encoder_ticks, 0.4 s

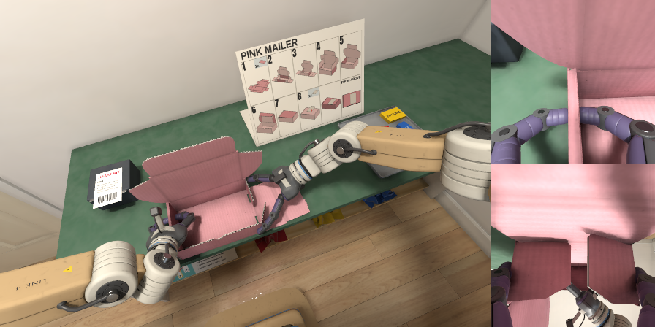R joints 59 31 -90 63 -35 34 -57, 427 -102 39, 0 83 -56, -100 0 1, 126, tips 0 -77 145, 0 77 145. L joints 66 15 -115 93 -23 -69 -134, 472 113 25, 75 -2 -66, -2 -100 1, 4, tips 0 11 129, 0 -10 129. Torso joints 554. Base. Camera 179 -48 610, 55 -12 -83, -31 -95 -7
2719,2402,1023,2760,1652,2433,1396,126,0,-77,145,0,77,145,2801,2223,739,3103,1782,1259,529,4,0,11,129,0,-10,129,554,0,0,2048

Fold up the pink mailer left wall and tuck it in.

2717,2403,1024,2763,1656,2429,1392,122,0,-61,150,0,47,153,2801,2213,720,3086,1800,1267,531,0,0,5,126,0,1,124,554,0,0,2048
